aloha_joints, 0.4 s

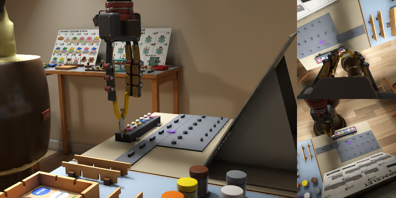R joints 28 12 36 94 0 37 10, 498 -251 136, 0 0 -100, -63 -78 0, 54. Torso joints 255. Camera 636 -1063 287, -9 97 -21, 100 9 -2
[0.495, 0.216, 0.636, 1.640, 0.002, 0.645, 0.179, 0.41, 0.255]

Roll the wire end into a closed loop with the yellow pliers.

[0.487, 0.214, 0.636, 1.643, 0.002, 0.647, -0.311, 0.41, 0.255]
